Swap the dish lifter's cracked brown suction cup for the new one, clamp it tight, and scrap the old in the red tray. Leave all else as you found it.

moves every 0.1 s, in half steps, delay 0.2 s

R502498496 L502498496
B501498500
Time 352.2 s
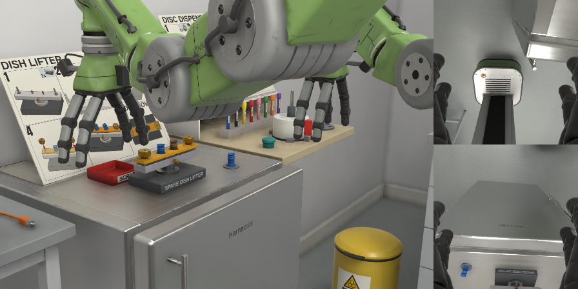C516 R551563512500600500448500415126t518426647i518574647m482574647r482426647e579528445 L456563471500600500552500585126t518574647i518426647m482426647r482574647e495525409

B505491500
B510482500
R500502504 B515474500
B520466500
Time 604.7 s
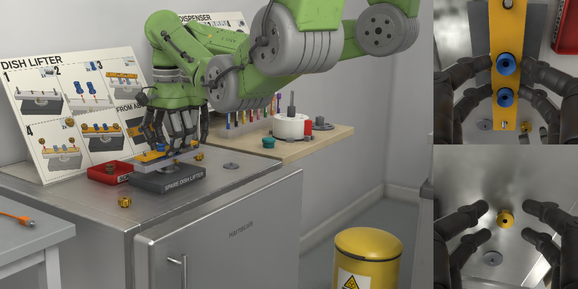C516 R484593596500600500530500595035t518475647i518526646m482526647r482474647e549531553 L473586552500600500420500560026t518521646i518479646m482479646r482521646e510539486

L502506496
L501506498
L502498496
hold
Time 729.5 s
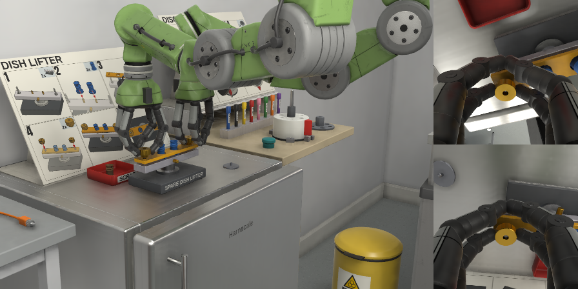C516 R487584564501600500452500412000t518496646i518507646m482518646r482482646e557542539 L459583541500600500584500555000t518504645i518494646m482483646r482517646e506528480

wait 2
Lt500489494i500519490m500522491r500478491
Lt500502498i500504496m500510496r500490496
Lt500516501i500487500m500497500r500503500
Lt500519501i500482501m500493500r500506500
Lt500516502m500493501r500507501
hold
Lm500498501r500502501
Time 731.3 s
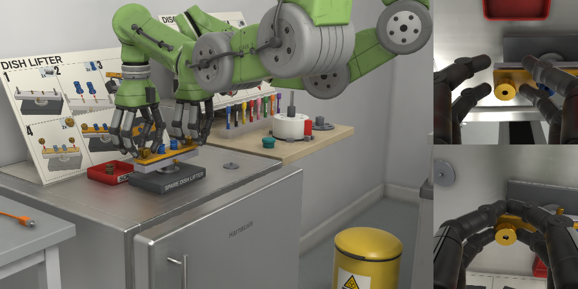C516 R487584564501600500452500413000t518496646i518507646m482518646r482482646e557542538 L458583539500600500547500588032t518524647i518476646m482475647r482524647e506530479

L501500482500390500500
L503498481499390502500
L508498481500390500500
L511498483500388500500
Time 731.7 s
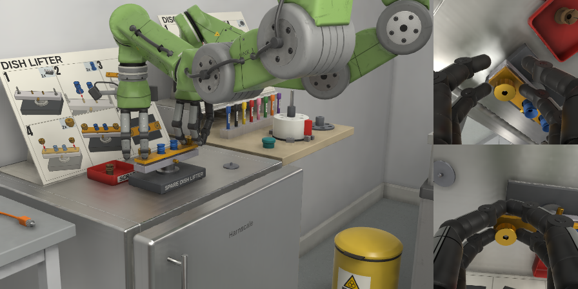C516 R487584564501600500452500413000t518496646i518507646m482518646r482482646e557542538 L457583536500600500467500594032t518524647i518476646m482475647r482524647e507534477

L512496486500388500500
L515498490498390499500
L517500493498390499500
L517500498500390500500
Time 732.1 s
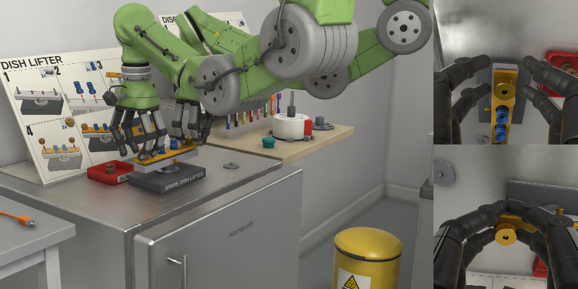C516 R487584564501600500452500413000t518496646i518507646m482518646r482482646e557542539 L460582533500600500408500538032t518524647i518476646m482475647r482524647e508538475

L519498499500390500500
L520498501500390500500
L518498505500388500500
L516498509501388498500
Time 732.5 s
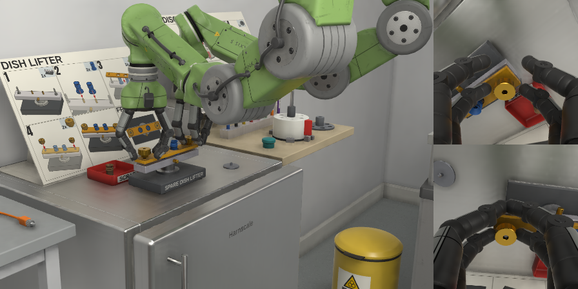C516 R487584564501600500452500413000t518496646i518507646m482518646r482482646e557542539 L464582533499600500409499458032t518524647i518476646m482475647r482524647e510542475

L512498511501402498500
L509498509500420500500
L506498506500448500500
L503500499500476500500
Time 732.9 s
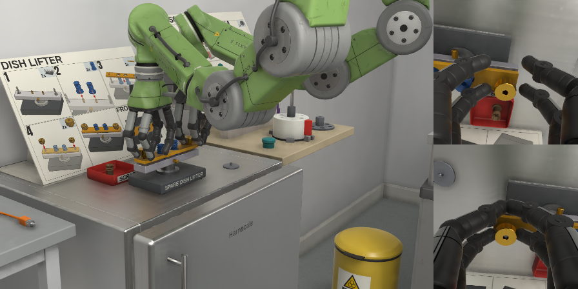C516 R487584564501600500452500413000t518496646i518507646m482518646r482482646e557542538 L466582536500600500461500408032t518524647i518476646m482475647r482524647e510544477

L501498498
hold
Lt500499500m500502499r500498499
Lt500495500i500504500m500506499r500494499
Lm500506500
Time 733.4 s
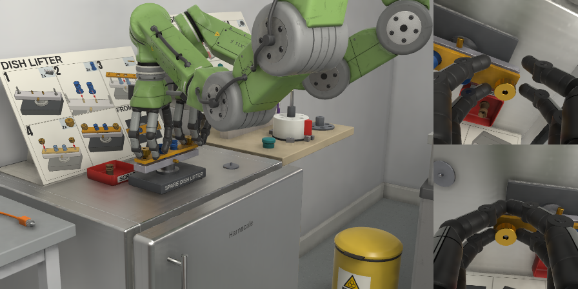C516 R487584564501600500452500413000t518496646i518507646m482518646r482482646e557542539 L466582536500600500471500404032t518524647i518476646m482476647r482524647e510544477

Lt500495500i500504500r500495500
Lt500495500i500504500m500504500r500496500
Lt500495500i500504500m500500499r500501500
Lt500495500i500504501m500500499r500501500
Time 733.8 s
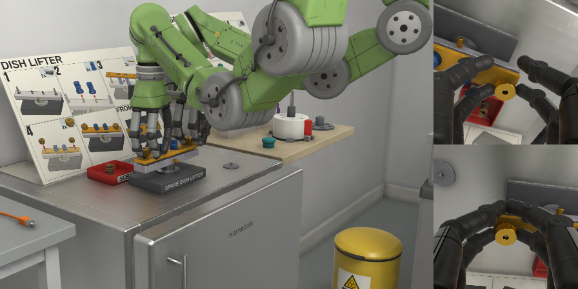C516 R487584564501600500452500413000t518496646i518507646m482518646r482482646e557542539 L466582536500600500471500404022t518518647i518480646m482480647r482519647e510544477

Lt500495500i500504500
Lt500495500i500505500
Lt500495500i500506500m500499500
Lt500495500i500505500
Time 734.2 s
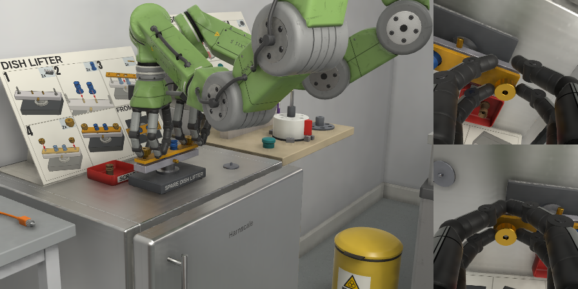C516 R487584564501600500452500413000t518496646i518507646m482518646r482482646e557542539 L466582536500600500471500404010t518511647i518485647m482480646r482520647e510544477

Lt500495500i500505500
Lt500496500i500505500
Lt500497500i500505500
Lt500499500i500503500r500499500
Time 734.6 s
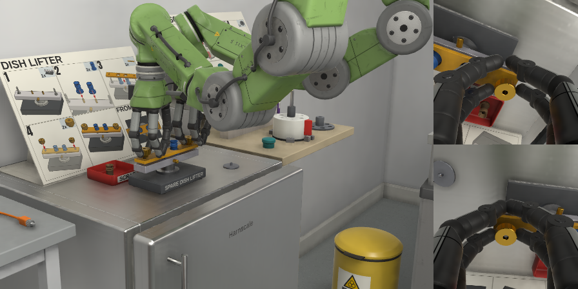C516 R487584564501600500452500413000t518496646i518507646m482518646r482482646e557542539 L466582536500600500471500404000t518506647i518491647m482479646r482520647e510544477

Lt500494497i500508496m500508498r500491497
Lt500498499i500504499m500502500r500497500
Lr500501500
Lt500493497i500511495m500508497r500491497
Lt500486493i500521489m500518493r500481492
Lt500481490i500527484m500525489r500474488
Lt500482490
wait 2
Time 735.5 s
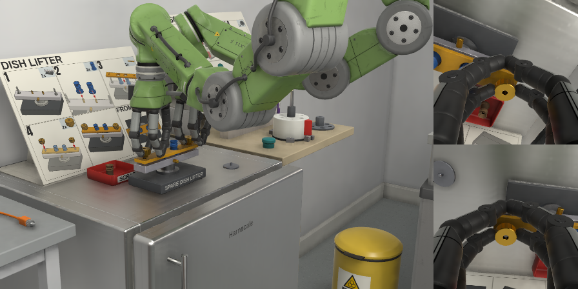C516 R487584564501600500452500413000t518496646i518507646m482518646r482482646e557542538 L466582536500600500471500404000t518503646i518493647m482482645r482517646e510544477

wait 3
L502498496500512500500
L498498495500532500500
L498498492500552500500
L496498491500566500500
L494498490500574500500
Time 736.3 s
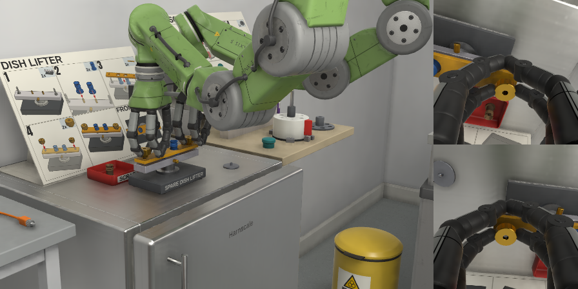C516 R487584564501600500452500413000t518496646i518507646m482518646r482482646e557542538 L466582535500600500445500416000t518503646i518493647m482482645r482517646e510544476

L493498492502578501500
L490500493502578501500
L490500493500578500500
L491498495499578502500
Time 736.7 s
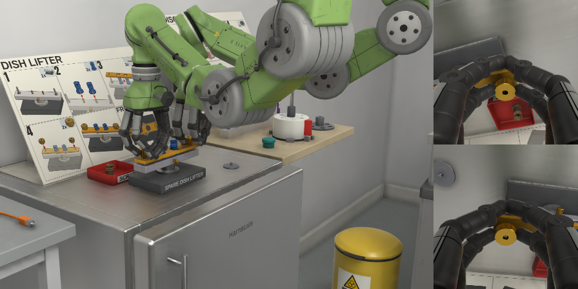C516 R487584564501600500452500413000t518496646i518507646m482518646r482482646e557542539 L464583533500600500412500453000t518503646i518493647m482482645r482517646e510542475

L490498497500576500500
L489500499500576500500
L490500502500578500500
L489500503500578500500
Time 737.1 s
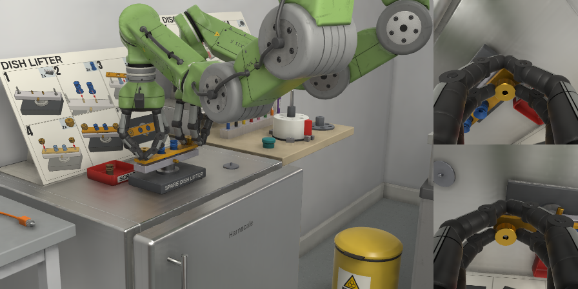C516 R487584564501600500452500413000t518496646i518507646m482518646r482482646e557542539 L461583533500600500400500509000t518503646i518493647m482482645r482517646e509540475

L491500504502578501500
L492500507502576501500
L494500508499576502500
L495500509499578502500
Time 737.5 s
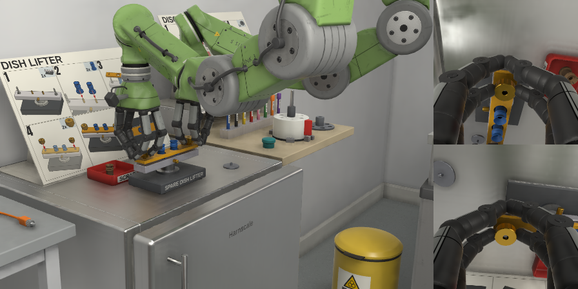C516 R487584564501600500452500413000t518496646i518507646m482518646r482482646e557542539 L459583534500600500422500563000t518503646i518493647m482482645r482517645e507537476

L497500510500578500500
L499500511502578501500
L500500509502576501500
L502500510500576500500
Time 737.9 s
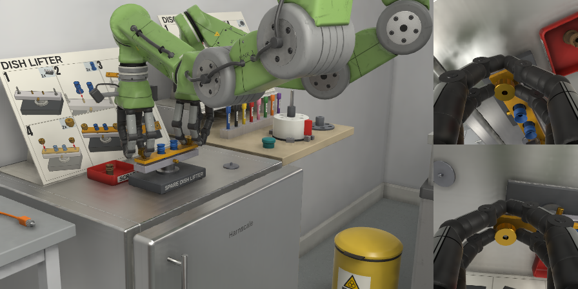C516 R487584564501600500452500413000t518496646i518507646m482518646r482482646e557542539 L457583536500600500470500595000t518503646i518493647m482482645r482517645e506534478

L502500510500576500500
L504500509502578501500
L506500510502578501500
L506500510500576500500
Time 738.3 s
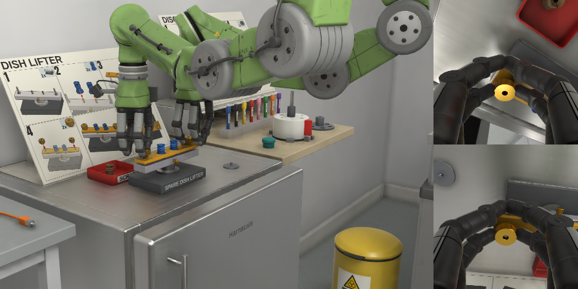C516 R487584564501600500452500413000t518496646i518507646m482518646r482482646e557542538 L457583539500600500527500596000t518503646i518493647m482482645r482517645e506531479

L509498509500576500500
L508498506502570501500
L507500504502556501500
L505500503500536500500
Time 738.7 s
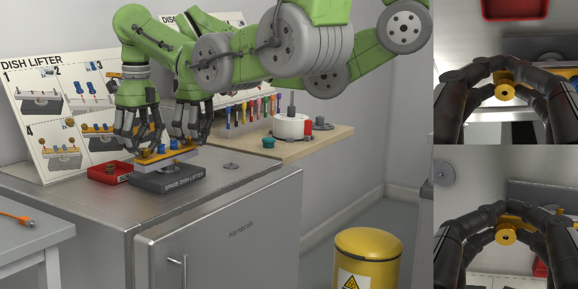C516 R487584564501600500452500413000t518496646i518507646m482518646r482482646e557542539 L459583541500600500574500567000t518503646i518493647m482482645r482517645e506529480

hold
hold
hold
hold
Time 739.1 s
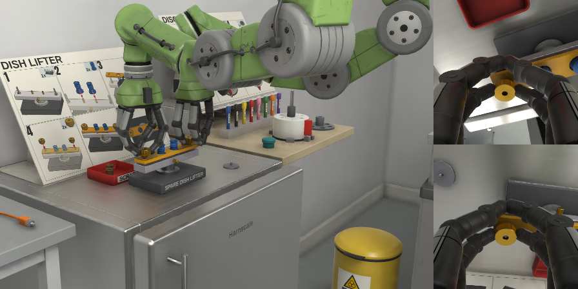C516 R487584564501600500452500413000t518496646i518507646m482518646r482482646e557542539 L459583541500600500584500555000t518503646i518493647m482482645r482517645e506528481

Lt500484491i500525485m500523490r500477490
Lt500493495i500514491m500516494r500484494
Lt500510499i500496498m500503499r500498499
Lt500519500i500483500m500495501r500506501
Lt500518501i500482501m500494501r500507501
Lm500494501r500507501
Lr500504501
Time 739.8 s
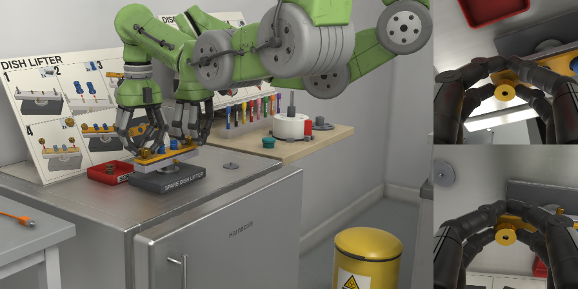C516 R487584564501600500452500413000t518496646i518507646m482518646r482482646e557542539 L459583541500600500584500555014t518516646i518486645m482480646r482520646e506528481

Lm500499500r500501500
hold
hold
L502498496500494500500
L498498495500470500500
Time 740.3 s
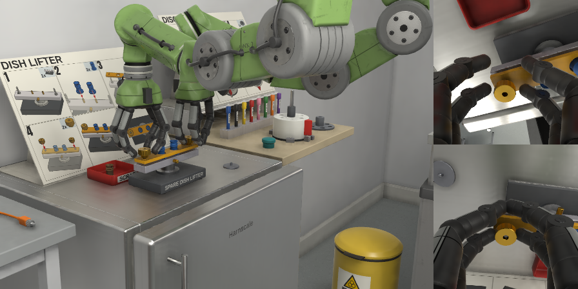C516 R487584564501600500452500413000t518496646i518507646m482518646r482482646e557542538 L459583541500600500584500555032t518524646i518476646m482476647r482524647e506528481

L496498491500442500500
L491498486500416500500
L492500482500398500500
L494498481499390502500
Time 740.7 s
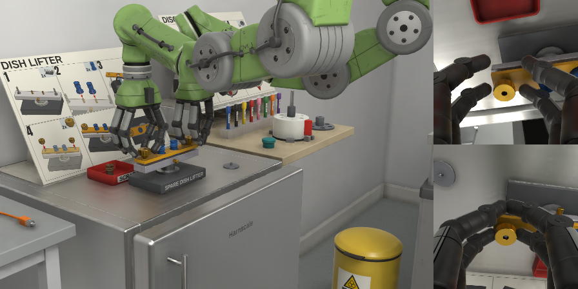C516 R487584564501600500452500413000t518496646i518507646m482518646r482482646e557542538 L458583540500600500563500577032t518524646i518476646m482476646r482524647e506530480

L500498479499390502500
L503498481500390500500
L507498483500390500500
L509500482500390500500
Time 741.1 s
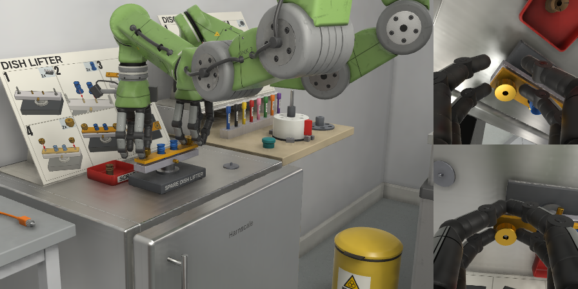C516 R487584564501600500452500413000t518496646i518507646m482518646r482482646e557542538 L457583537500600500487500599032t518524646i518476646m482476646r482524647e506534478

L513500484500388500500
L516500488500388500500
L515500492500390500500
L518500496500390500500
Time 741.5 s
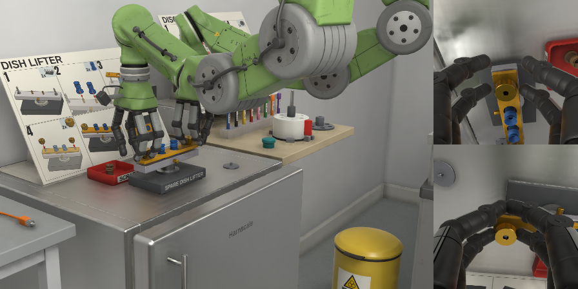C516 R487584564501600500452500413000t518496646i518507646m482518646r482482646e557542538 L459583533500600500418499557032t518524646i518476646m482476646r482524647e508538475

L519498499500388500500
L519496503501390498500
L518496505501390498500
L514498508498390499500
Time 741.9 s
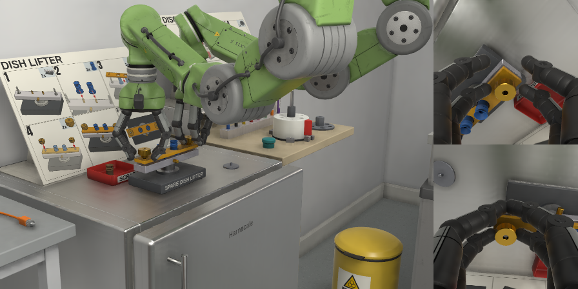C516 R487584564501600500452500413000t518496646i518507646m482518646r482482646e557542539 L463583533499600500403499477032t518524646i518476646m482476646r482524647e510542475

L510498510498394499500
L509498509500410500500
L507498508502432501500
L503500504500462500500
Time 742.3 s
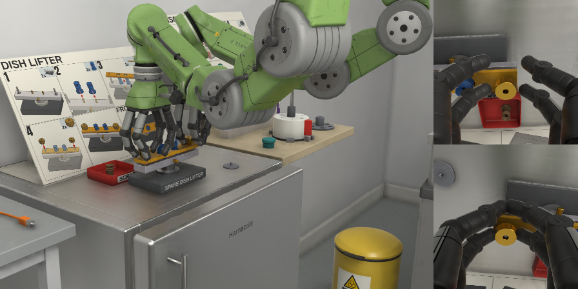C516 R487584564501600500452500413000t518496646i518507646m482518646r482482646e557542538 L466582535500600499449499414032t518524646i518476646m482476646r482524646e510544477

L503500499
hold
hold
Lt500497500i500502500m500503500r500497500
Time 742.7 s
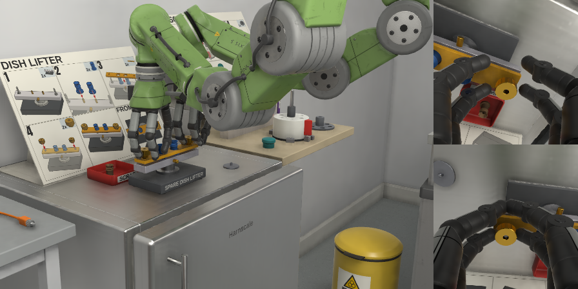C516 R487584564501600500452500413000t518496646i518507646m482518646r482482646e557542538 L466583536500600499471499404032t518524646i518476646m482476646r482524646e510544477

L501498498t500495500i500504500m500505500r500495500
hold
Lt500496500i500504500m500505500r500495500
Lt500496500i500504500m500505500r500495500
Lt500496500i500504500m500505500r500500499
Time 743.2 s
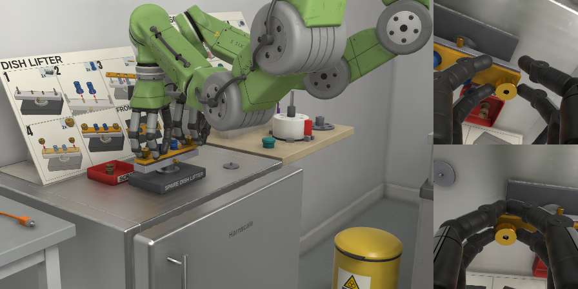C516 R487584564501600500452500413000t518496646i518507646m482518646r482482646e557542539 L466583536500600499470499404024t518519646i518479646m482480646r482521647e510544477

Lt500496501i500504501m500500499r500501500
Lt500496500i500504500m500500499
Lt500495500i500505500m500499500
Lt500494500i500505500
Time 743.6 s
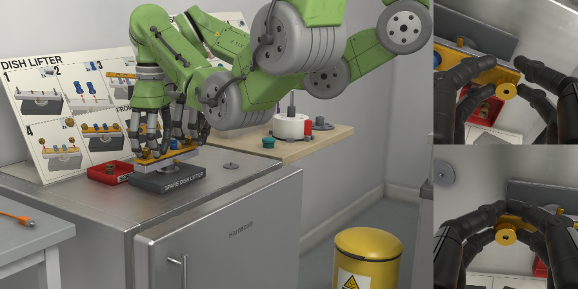C516 R487584564501600500452500413000t518496646i518507646m482518646r482482646e557542539 L466583536500600499470499405015t518514647i518483647m482481647r482521647e510544477

Lt500495500i500505500
Lt500495500i500505500
Lt500495500i500505500
Li500505500
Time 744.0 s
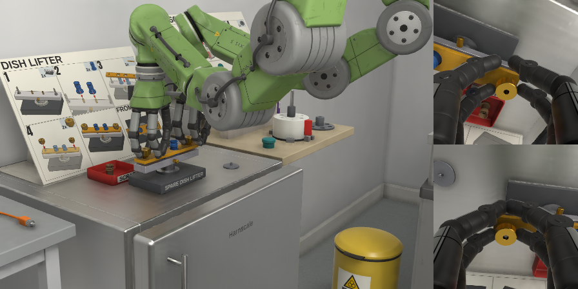C516 R487584564501600500452500413000t518496646i518507646m482518646r482482646e557542539 L466583536500600499470499405003t518508647i518489647m482481647r482521647e510544477

Lt500498500i500505500
Lt500495497i500508496m500509497r500491497
Lt500499499i500504499m500504500r500496500
Lt500497498i500504498m500502499r500498499
Lt500491496i500513494m500511496r500488496
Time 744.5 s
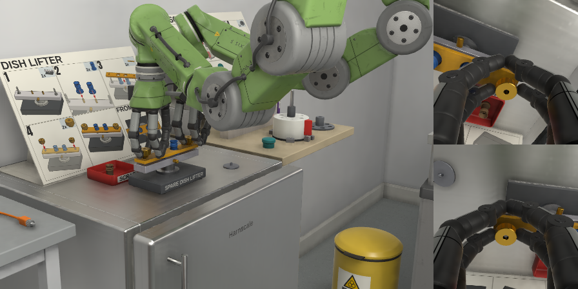C516 R487584564501600500452500413000t518496646i518507646m482518646r482482646e557542539 L466583536500600499470499405000t518505647i518492647m482482647r482520647e510544477

Lt500484492i500523488m500521491r500478491
L502498496502504501500t500481490i500528484m500526488r500473488
L501496494502520501500
L500496491500540500500t500482490
L497498489500560500500
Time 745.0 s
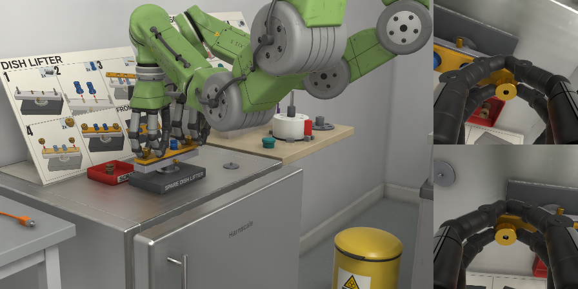C516 R487584564501600500452500413000t518496646i518507646m482518646r482482646e557542538 L466583536500600500464500407000t518504646i518494646m482483646r482518646e510544477

L495498488500572500500
L493498487500576500500
L491498491500578500500
L489498492500578500500
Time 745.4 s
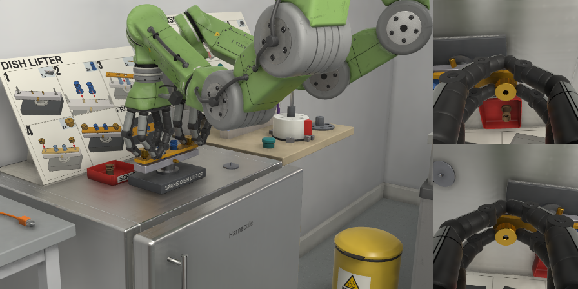C516 R487584564501600500452500413000t518496646i518507646m482518646r482482646e557542538 L465583534500600500424500435000t518504646i518494646m482483646r482518646e510543476

L489498492500578500500
L489498494501576503500
Re497502501 L488498496501576503500r500476489e496482498
L488498498500576500500
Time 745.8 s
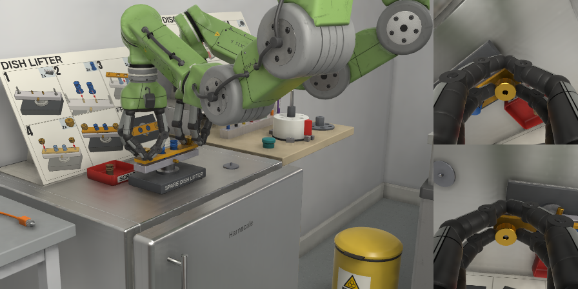C516 R487584564501600500452500413000t518496646i518507646m482518646r482482646e557542539 L462583533500600500401500488000t518504646i518494646m482483646r482517646e509541475

L489498499500578500500
L488498501502578501500
L490498502502576501500
L491498504499576502500
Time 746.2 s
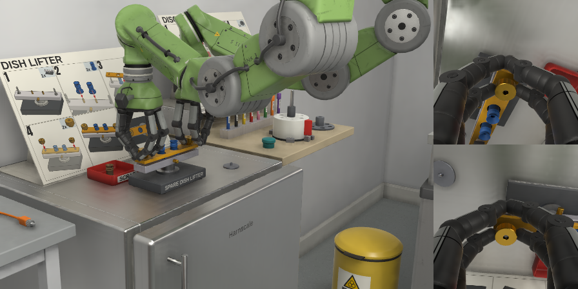C516 R487584564501600500452500413000t518496646i518507646m482518646r482482646e557542539 L460583533500600500411500545000t518504646i518494646m482483646r482517646e508537475

L492498507499576502500
L494498508502578501500
L495498509502578501500
L497498510500578500500
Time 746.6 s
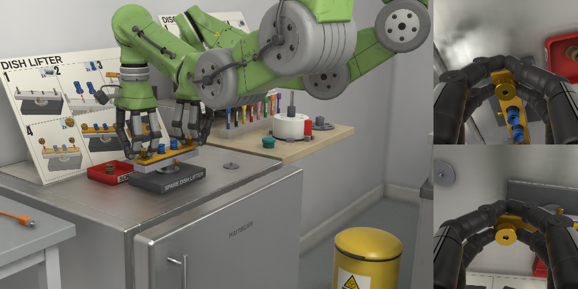C516 R487584564501600500452500413000t518496646i518507646m482518646r482482646e557542539 L458583535500600500450500586000t518504646i518494646m482483646r482518646e507535477

L497498510500578500500
L499500511502576501500
L502500510502576501500
L503500511500576500500
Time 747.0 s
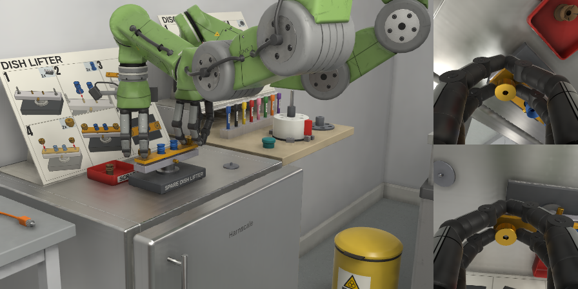C516 R487584564501600500452500413000t518496646i518507646m482518646r482482646e557542539 L457583538500600500506500600000t518504646i518494646m482483646r482517646e506532478

L504500509500578500500
L507500508502578501500
L507500508502574501500
L508500506500562500500
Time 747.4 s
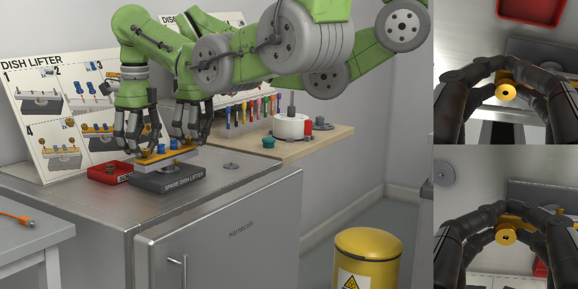C516 R487584564501600500452500413000t518496646i518507646m482518646r482482646e557542539 L458583540500600500560500580000t518504646i518494646m482483646r482518646e506529480

L507500504500548500500
L504498500500526500500
hold
L501500498
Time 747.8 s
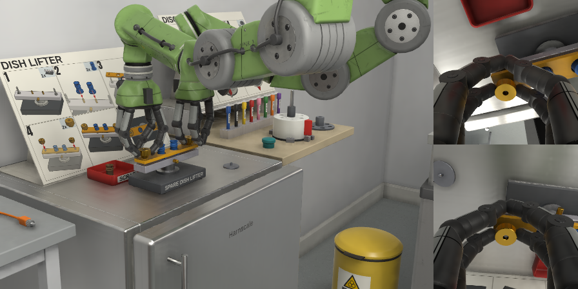C516 R487584564501600500452500413000t518496646i518507646m482518646r482482646e557542539 L459583541500600500584500554000t518504646i518494646m482483646r482518646e506528480

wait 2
Lt500483490i500526485r500476489
Lt500493495i500515491m500517493r500484493
Lt500509499i500496498m500503498r500497498
Lt500519500i500483500m500494500r500506500
Lt500518501i500482501m500493500r500506501
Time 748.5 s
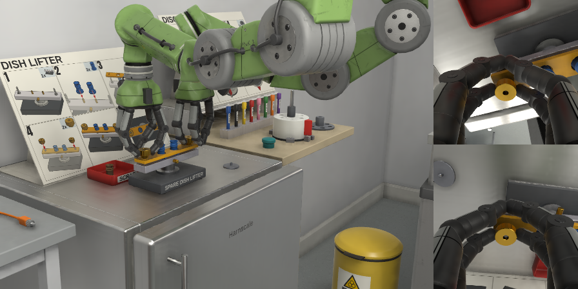C516 R487584564501600500452500413000t518496646i518507646m482518646r482482646e557542539 L459583541500600500584500554000t518506646i518494645m482483646r482518646e506528480

Lm500492501r500506501
Lm500496501r500503501
Lm500499500r500501500
hold
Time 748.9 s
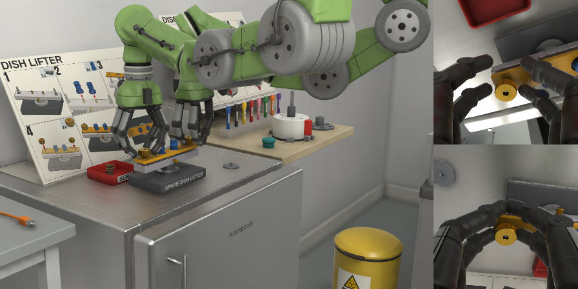C516 R487584564501600500452500413000t518496646i518507646m482518646r482482646e557542539 L459583541500600500584500554031t518524647i518477646m482475647r482525647e506528480

Lm500501500
L501498498500494500500
L498498495500470500500
L495498493502442501500
L492496489502414501500
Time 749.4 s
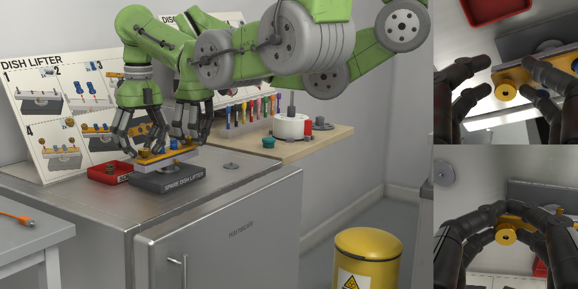C516 R487584564501600500452500413000t518496646i518507646m482518646r482482646e557542539 L459583541500600500578500562032t518524647i518476646m482476647r482524647e506528480

L494498486500398500500
L495498484500390500500
L499498481500388500500
L503500481500390500500
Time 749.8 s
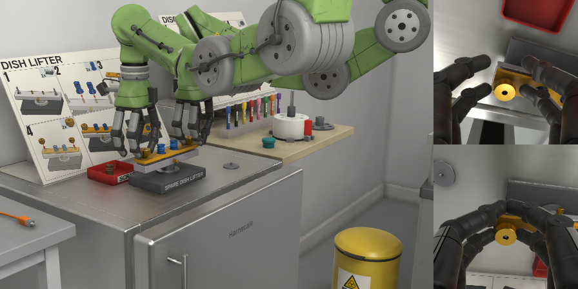C516 R487584564501600500452500413000t518496646i518507646m482518646r482482646e557542539 L457583538500600500518500598032t518524647i518476646m482476647r482524647e506531479

L505500482500390500500
L509500482500388500500
L513498484500388500500
L516498488500390500500
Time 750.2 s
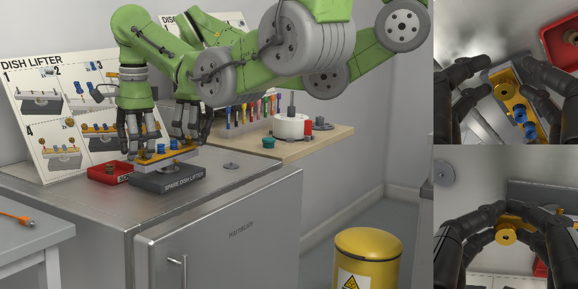C516 R487584564501600500452500413000t518496646i518507646m482518646r482482646e557542539 L458583535499600500439499579032t518524647i518476646m482476647r482524647e507536476

L515498492500390500500
L517498493498390499500
L518498496501388498500
L517498502501388498500
